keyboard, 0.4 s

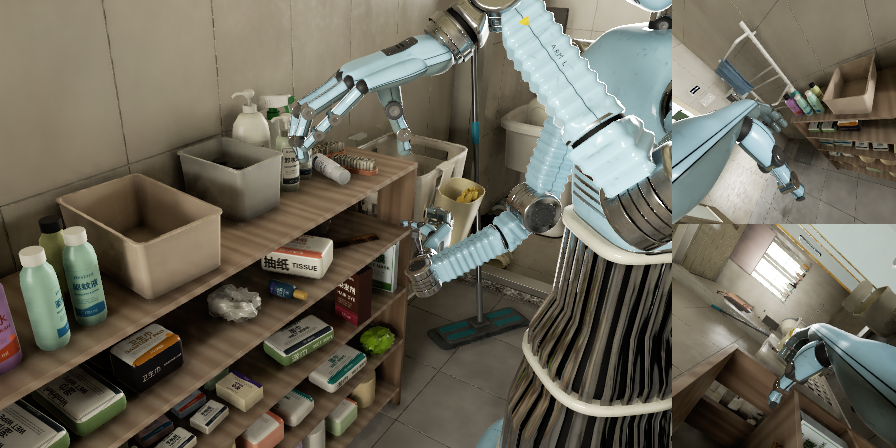R 221 674 1385, -60 -4 80, 80 -5 59, 76, tips 16 43 128, 25 135 128, 6 135 128, -11 136 122, -27 139 107. L 24 247 718, -1 100 0, 99 1 14, 108, tips 16 -23 126, 25 -155 127, 6 -155 127, -11 -156 122, -28 -156 103. Camera 953, 0 45 89, 100 -1 0

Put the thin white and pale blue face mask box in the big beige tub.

R> f6 w4 k3 e2 j1 x1 L> d3 f1 s5
